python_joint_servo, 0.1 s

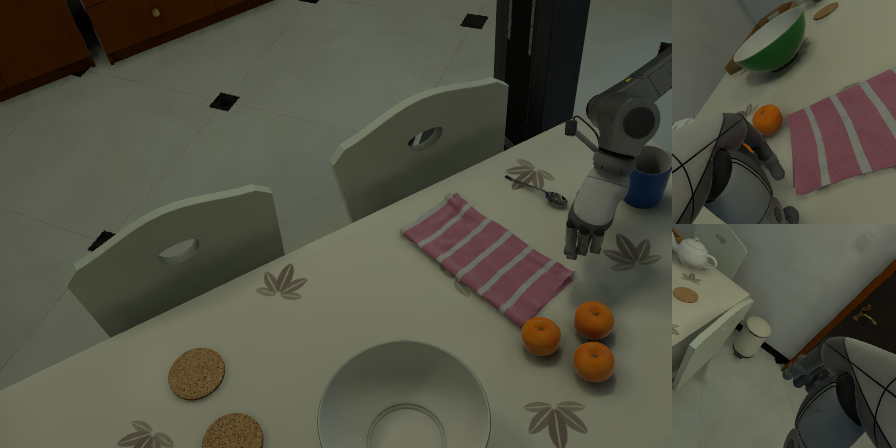R joints 111 31 -69 90 -103 93 -98, 553 104 401, 0 0 -100, 100 0 0, 104, tips 9 -10 133, 25 112 135, 7 113 135, -11 113 131. L joints -49 75 20 113 41 -41 55, 349 711 56, 0 0 -100, -85 -53 0, 17, tips 16 -27 123, 17 -74 124, 7 -47 80, -11 -43 71. Torso joints 666. Camera 956 1273 1057, -20 -63 -75, -89 45 -13
right.servo_j([1.937, 0.542, -1.203, 1.576, -1.795, 1.626, -1.707])
right.gripper.move(0.104)
right.move_thumb(0.009, -0.010, 0.133)
right.move_index(0.025, 0.112, 0.135)
right.move_middle(0.007, 0.113, 0.135)
right.move_ring(-0.011, 0.113, 0.131)
left.servo_j([-0.849, 1.302, 0.341, 1.966, 0.724, -0.710, 0.965])
left.gripper.move(0.017)
left.move_thumb(0.016, -0.027, 0.123)
left.move_index(0.017, -0.074, 0.124)
left.move_middle(0.007, -0.047, 0.080)
left.move_ring(-0.011, -0.043, 0.071)
torso.move(0.666)

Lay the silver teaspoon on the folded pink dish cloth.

right.servo_j([1.938, 0.543, -1.203, 1.578, -1.795, 1.626, -1.706])
left.servo_j([-0.863, 1.288, 0.345, 1.997, 0.706, -0.715, 0.964])
left.move_index(0.017, -0.074, 0.123)
